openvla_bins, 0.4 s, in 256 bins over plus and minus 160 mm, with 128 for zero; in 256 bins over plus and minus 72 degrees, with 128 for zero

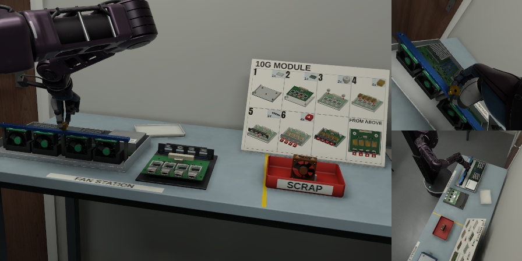R -365 -20 1116, -6 95 31, -3 -31 95, 19, tips 12 23 104, 19 54 104, 4 55 104, -9 36 47, -18 36 42. Base. Camera 447, 5 -95 -31

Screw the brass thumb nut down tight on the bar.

128 128 128 123 208 154 12 128 128 128 128 128 128 128 128 128 128 128 128 128 128 128 128 128 128
